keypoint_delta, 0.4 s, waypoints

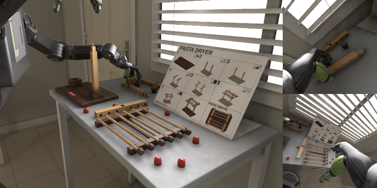R -191 -15 732, 0 100 0, 96 0 27, 96, tips 15 -12 123, 21 106 124, 4 106 125, -13 107 122, -28 104 102. L -44 356 1213, 10 99 8, -81 13 -58, 44, tips 15 -17 124, 24 -76 125, 6 -77 126, -10 -40 66, -21 -39 59. Base. Camera 401, 0 33 95, 100 0 0

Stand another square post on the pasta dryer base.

R500500500500500500500500500 L503525501496501498504500503t500500500r500500500l500500500
